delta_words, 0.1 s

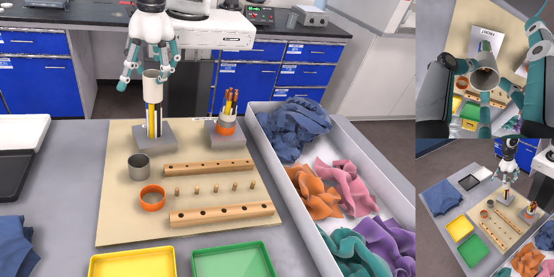R -104 308 614, 0 100 1, 96 1 -28, 46, tips 0 -30 146, 89 -29 145, 18 25 146, -18 26 146, -95 -31 143. Camera 548, 7 63 77, 99 -11 0

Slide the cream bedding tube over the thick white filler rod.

R right 1 down 2 tipaway 0 close 15t500508497i500500500m495494497r504494497l495498496
